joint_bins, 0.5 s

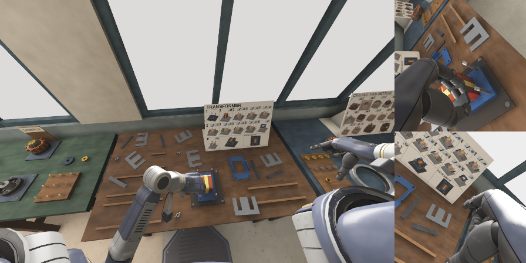R joints 98 44 -31 110 67 -113 -29, 284 -485 1118, 0 0 -100, 100 8 0, 72, tips 15 -12 123, 15 105 124, 6 43 74, -10 40 66, -21 39 60. L joints -51 -6 20 117 30 -85 -58, 290 -16 927, 15 0 -99, 2 100 0, 13, tips 15 -34 124, 23 -62 125, 6 -62 125, -10 -42 56, -22 -42 51. Torso joints 679. Base. Camera 109 -10 1540, 65 -7 -76, -10 -99 0

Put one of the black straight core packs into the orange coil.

128 128 128 128 128 128 128 190 128 128 128 128 128 128 128 128 128 128 128 128 128 128 128 109 166 102 92 97 144 163 0 128 128 128 128 128 128 128 128 128 128 128 128 128 128 128 128 128 128 128
